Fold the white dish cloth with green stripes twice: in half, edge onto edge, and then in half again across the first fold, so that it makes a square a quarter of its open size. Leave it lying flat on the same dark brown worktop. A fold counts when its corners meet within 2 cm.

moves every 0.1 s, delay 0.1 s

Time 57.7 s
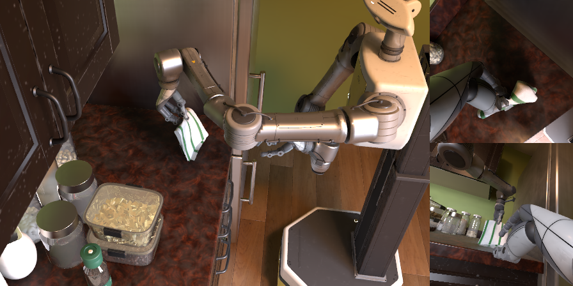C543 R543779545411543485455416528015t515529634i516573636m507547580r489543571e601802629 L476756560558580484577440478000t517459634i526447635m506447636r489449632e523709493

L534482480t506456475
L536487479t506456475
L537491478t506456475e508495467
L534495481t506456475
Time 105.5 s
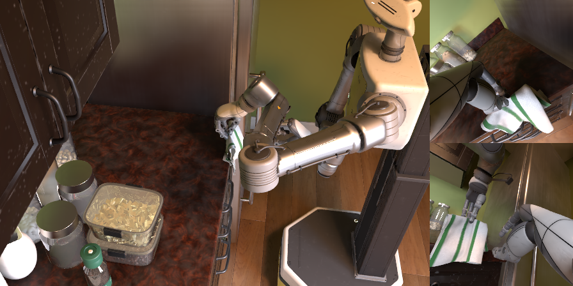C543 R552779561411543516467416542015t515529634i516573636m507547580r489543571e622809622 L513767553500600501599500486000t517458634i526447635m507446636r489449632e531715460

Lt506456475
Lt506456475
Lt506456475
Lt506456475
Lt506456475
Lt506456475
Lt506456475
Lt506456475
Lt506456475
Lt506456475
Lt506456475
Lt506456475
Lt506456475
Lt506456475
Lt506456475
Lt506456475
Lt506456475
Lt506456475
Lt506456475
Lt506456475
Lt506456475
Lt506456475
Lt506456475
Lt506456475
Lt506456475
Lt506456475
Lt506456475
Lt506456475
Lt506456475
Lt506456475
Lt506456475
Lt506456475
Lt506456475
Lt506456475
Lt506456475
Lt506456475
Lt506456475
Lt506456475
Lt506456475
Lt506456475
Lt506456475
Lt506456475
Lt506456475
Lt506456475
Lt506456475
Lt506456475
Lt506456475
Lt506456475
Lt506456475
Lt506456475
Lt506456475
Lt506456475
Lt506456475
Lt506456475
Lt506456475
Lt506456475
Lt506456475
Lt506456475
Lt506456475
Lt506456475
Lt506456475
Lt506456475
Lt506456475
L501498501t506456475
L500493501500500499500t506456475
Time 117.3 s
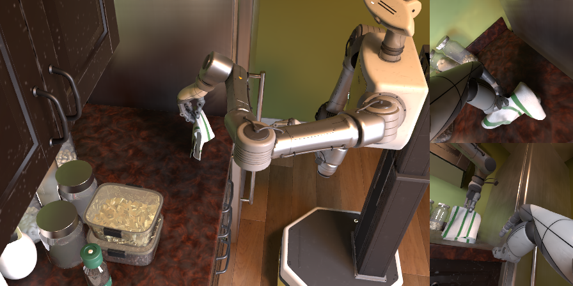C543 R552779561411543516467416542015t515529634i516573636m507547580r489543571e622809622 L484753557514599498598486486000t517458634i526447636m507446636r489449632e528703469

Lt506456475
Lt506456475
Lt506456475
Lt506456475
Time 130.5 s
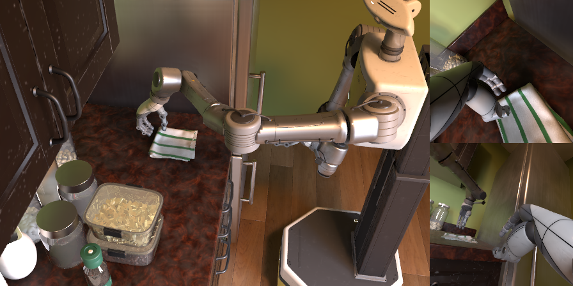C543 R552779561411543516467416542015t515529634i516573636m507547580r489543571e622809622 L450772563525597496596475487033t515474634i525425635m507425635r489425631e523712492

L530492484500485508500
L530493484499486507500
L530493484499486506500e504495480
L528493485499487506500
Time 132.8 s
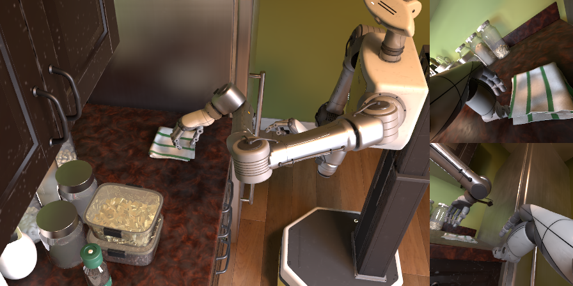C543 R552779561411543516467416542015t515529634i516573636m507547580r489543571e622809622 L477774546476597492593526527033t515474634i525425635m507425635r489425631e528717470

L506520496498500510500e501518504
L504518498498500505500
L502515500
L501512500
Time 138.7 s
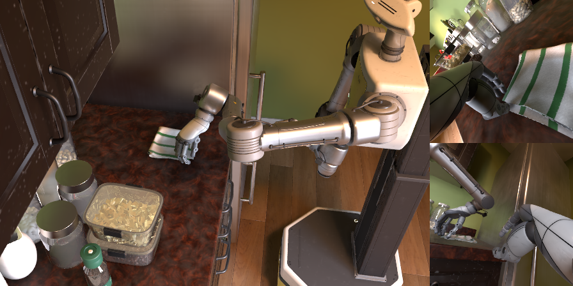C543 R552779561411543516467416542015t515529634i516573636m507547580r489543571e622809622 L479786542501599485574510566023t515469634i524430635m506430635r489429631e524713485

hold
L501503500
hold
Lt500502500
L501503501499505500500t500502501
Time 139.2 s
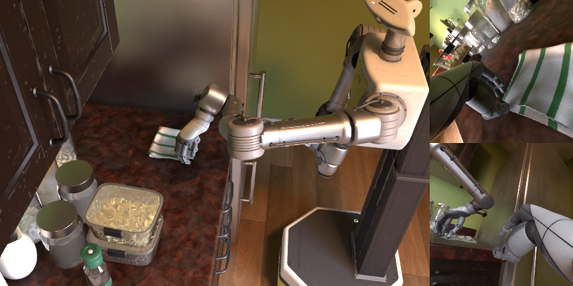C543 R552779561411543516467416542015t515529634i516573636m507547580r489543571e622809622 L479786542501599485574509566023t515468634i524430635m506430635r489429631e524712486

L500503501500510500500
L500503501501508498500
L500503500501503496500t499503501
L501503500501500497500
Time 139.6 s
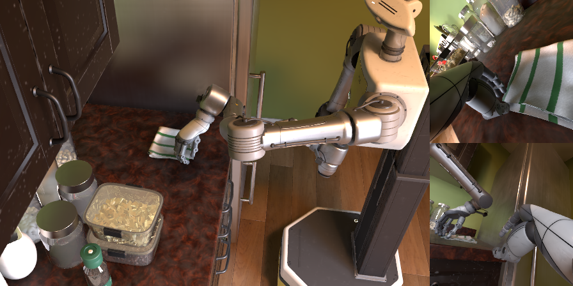C543 R552779561411543516467416542015t515529634i516573636m507547580r489543571e622809622 L478786542501599486580507559022t515468634i524430635m506430635r489429631e524711484

Lt499504501
hold
hold
Li501509500
hold
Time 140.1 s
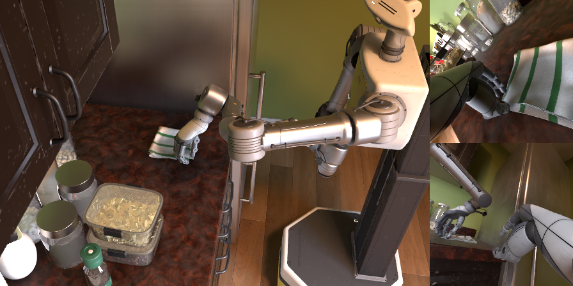C543 R552779561411543516467416542015t515529634i516573636m507547580r489543571e622809622 L478786542504599487581505559022t515468634i524430635m506430635r489429631e524711483

Li500509500
Li499506500
hold
hold
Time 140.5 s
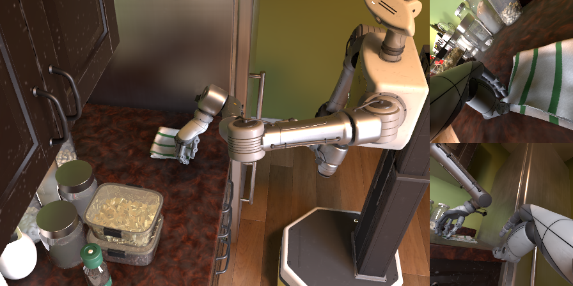C543 R552779561411543516467416542015t515529634i516573636m507547580r489543571e622809622 L478786542504599487581505559017t515468634i525440636m506430635r489429631e524711483

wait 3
L502499500
L502495500
L501489500
L502483500500501500500
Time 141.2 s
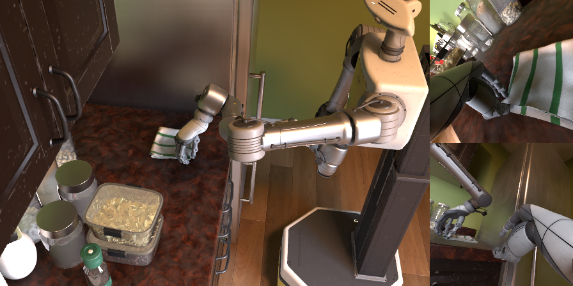C543 R552779561411543516467416542015t515529634i516573636m507547580r489543571e622809622 L478786542504599487581505559019t515471635i524441635m506430635r489429631e524711483

L503481498500504500500e501485494
Re500499501 L504482497499507500500e502485491
L504488498
hold
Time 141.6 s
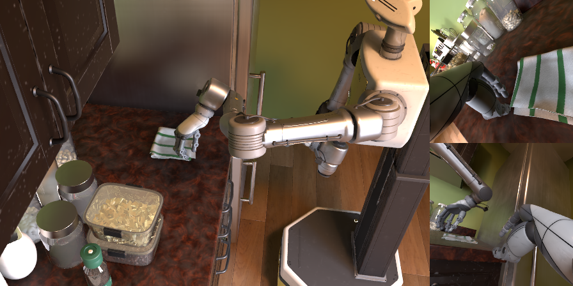C543 R552779561411543516467415542015t515529634i516573636m507547580r489543571e622807623 L479779542503599487583505556020t515472635i524442635m506430635r489429631e525705480

L500497500
hold
hold
hold
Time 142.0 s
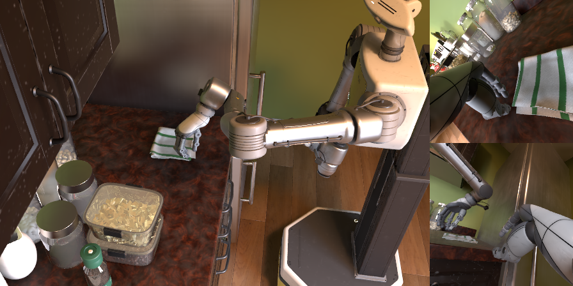C543 R552779561411543516467416542015t515529634i516573636m507547580r489543571e622809622 L479778541503599486584505553020t515472635i524442635m506430635r489429631e525705479

R496500495
R490500489
R483499481
R479499476
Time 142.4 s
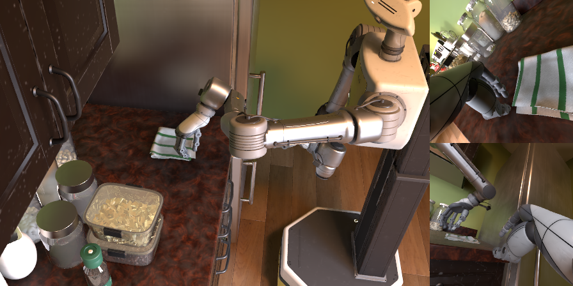C543 R549779558411543516467415542015t515529634i516573636m507547580r489543571e621809620 L479778541503599486584505554020t515472635i524442635m506430635r489429631e525705479

R477499473
R477499474500499500500e472492478
R480499477e466489485
R483499481e468488488
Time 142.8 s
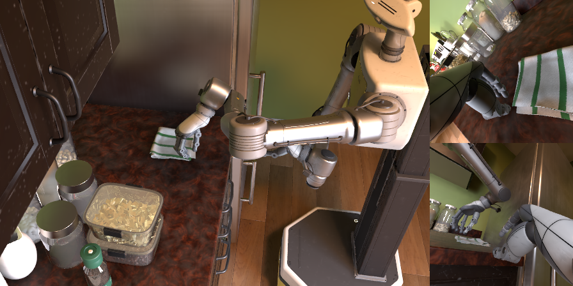C543 R539779546411542517468415542015t515529634i516573636m507547580r489543571e613806609 L479778541503599486584505554020t515472635i524442635m506430635r489429631e525705479

R488499487e476490491
R493498491e483493494
R497498495e491496497
R500499499
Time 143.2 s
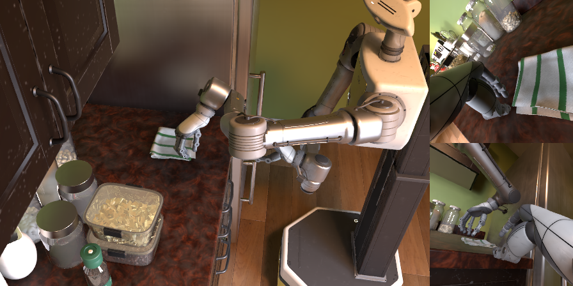C543 R534779541411542516467415542015t515529634i516573636m507547580r489543571e602802605 L479778541503599486584505553020t515472635i524442635m506430635r489429631e525705479

L501499501
hold
L500499502501501500500t501496499i500490500m500502500r500502500
L496496505502504500500t500499499i500486500m500498500r500499500
L491493509504507500500t500503499i500485500m500495500r500495500
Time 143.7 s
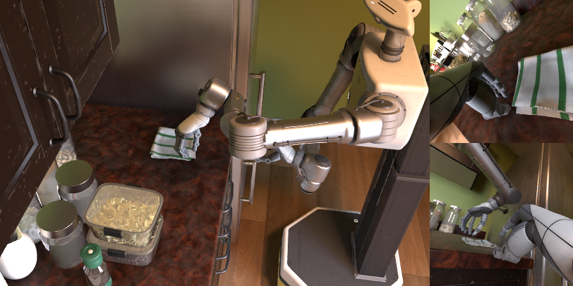C543 R534779541411543516467415542015t515529634i516573636m507547580r489543571e601802604 L479778541503599487585505553020t515471635i524440635m506430635r489429631e525705479

L484489515506511500500
L479487520507514501500
L477488521508516501500t500501500
L478491521507517500500
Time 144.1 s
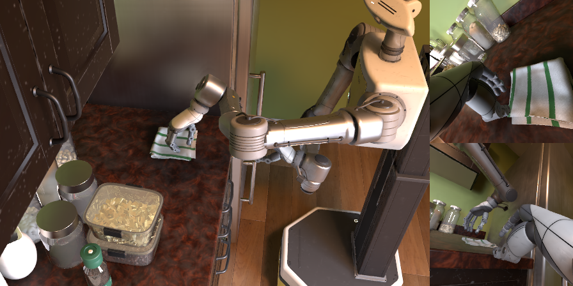C543 R534779541411543516467415542015t515529634i516573636m507547580r489543571e602802604 L473775546502600492591501542032t515473634i524426635m507425635r489425632e525704478

L478495520505517500500e499501504
L478499519503518499500e498500509
L478502519501518499500
L478503519501518499500
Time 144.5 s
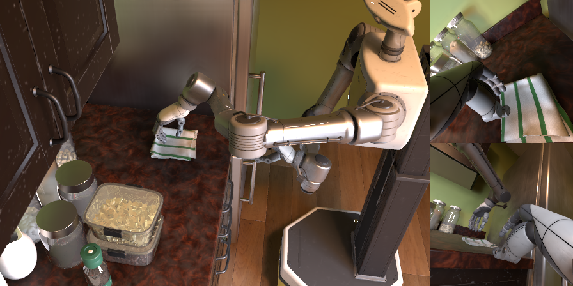C543 R534779541411543516467415542015t515529634i516573636m507547580r489543571e602802604 L463772555502600500598498519033t515474634i524425635m507425635r489424632e525704480

L481503517501516499500
L485502514501513499500
L489501510501510500500
L493500507501507500500
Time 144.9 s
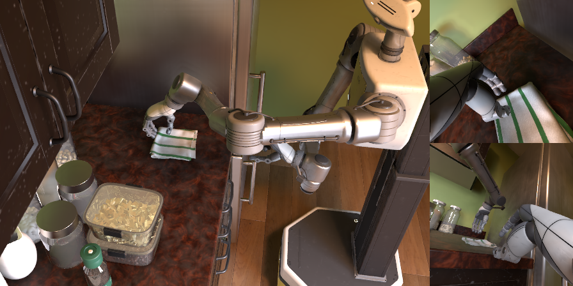C543 R534779541411543516467415542015t515529634i516573636m507547580r489543571e601802604 L454774562505600499600495494033t515474634i524425635m507425635r489424632e524706485

L497500504
L500499502500501501500
hold
hold
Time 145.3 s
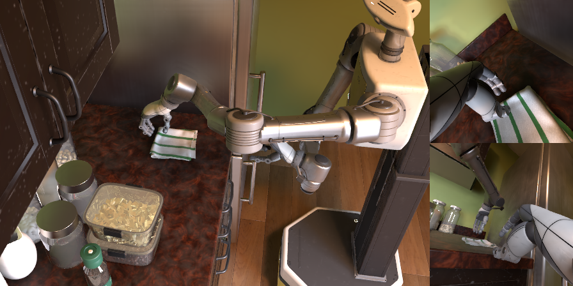C543 R534779541411543516467415542015t515529634i516573636m507547580r489543571e601802604 L451775564506600499599494486033t515474634i524425635m507425635r489424632e523707487

L499504501
L496509502
L493515504
L492518505
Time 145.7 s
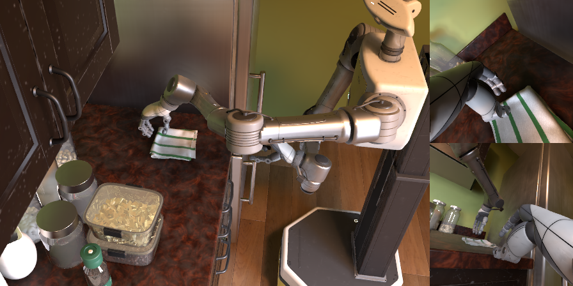C543 R534779541411543516467415542015t515529634i516573636m507547580r489543571e601802604 L450776564505600499599495486033t515474634i524425635m507425635r489424632e523708488

L495518503
L499516501e500510506
L501512500e500508504
L501508501e501506503
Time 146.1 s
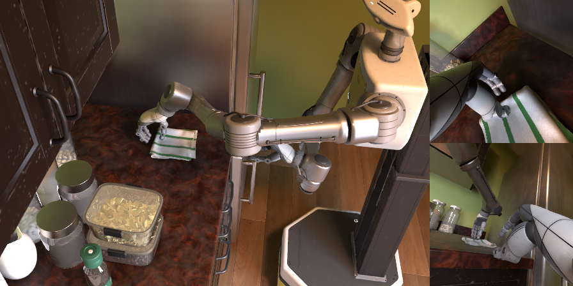C543 R534779541411543516467415542015t515529634i516573636m507547580r489543571e601802604 L447785565506600499599494486033t515474634i524425635m507425635r489424632e523713491

hold
L502501501
hold
Li501499500
Lt500498500i501501500m500501500r500502500
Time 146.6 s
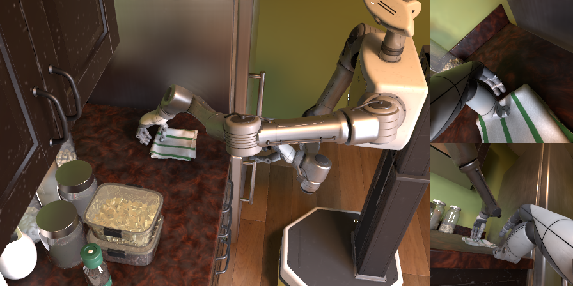C543 R534779541411543516467415542015t515529634i516573636m507547580r489543571e601802604 L447787565505600499599495486032t515474634i524426635m507425635r489424632e523714491

Lt501495500i500504500m500504500r500505500
L502501501r500505500
Lt501496500i500504500m500504500r500506500
Lt501496500i500504500m500504500r500506500
Li500504500m500504500r500506500
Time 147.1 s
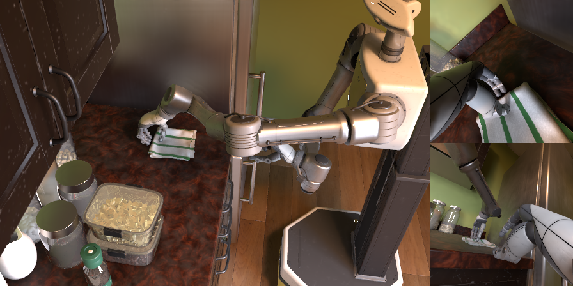C543 R534779541411543516467415542015t515529634i516573636m507547580r489543571e601802604 L447787565505600499599495486025t515470634i525429635m506428635r489429632e523714491

Lt501496500i500504500m500505500r500506500
Lt501496500i500505500m500505500r500506500
Lt501496500i500505500m500505500r500506500
Lt501495500i500505500m500505500r500506500
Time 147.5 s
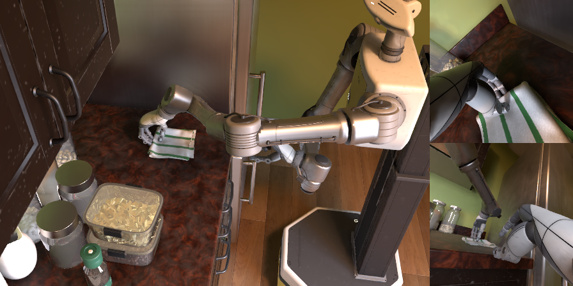C543 R534779541411543516467415542015t515529634i516573636m507547580r489543571e601802604 L447787565505600499599495486016t516467634i525434635m506434635r489437632e523714492

Lt501495500i500505500m500505500r500506500
Lt501494500i500505500m500505500r500506500
Lt501494500i500505500m500505500r500506499
Lt501493500i500505500m500505500
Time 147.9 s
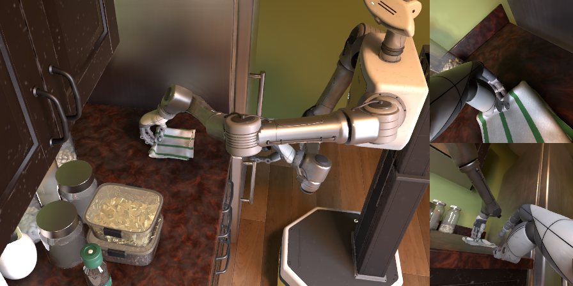C543 R534779541411543516467415542015t515529634i516573636m507547580r489543571e601802604 L447787565505600499599495486008t516464635i525440636m506440635r489444632e523714492

Lt501496499i500506500m500505500
Li500507499m500505500r500501500
Lt502486496i498506497m500503498
Lt504469488i496514493m499507495
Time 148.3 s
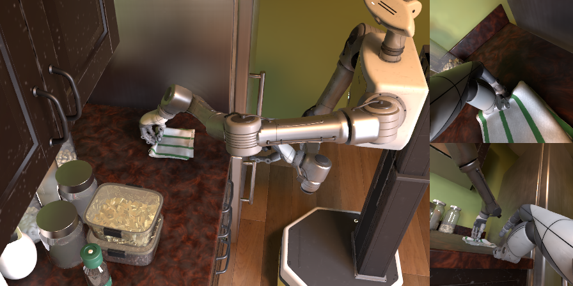C543 R534779541411543516467415542015t515529634i516573636m507547580r489543571e601802604 L447786565505600499599495486003t516463636i526443636m507445636r489448631e523714492

Lt506454477i494520488m499511493
Lt507451473i494523487m499512493
Lt507452473
Lt507454473
